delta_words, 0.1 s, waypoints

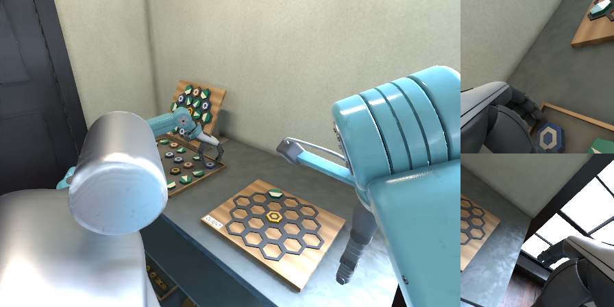R 190 254 222, 0 100 0, 83 0 56, 96, tips 15 -12 123, 21 106 124, 4 106 125. L -70 509 911, 0 100 0, -94 0 -33, 47, tips 15 -16 124, 21 -78 125, 4 -78 125. Base. Camera 550, 1 46 89, 100 -3 0

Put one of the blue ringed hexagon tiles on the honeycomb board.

R right 0 L down 2 ccw 1 open 6t500503500i500497500m500497500 B500500500
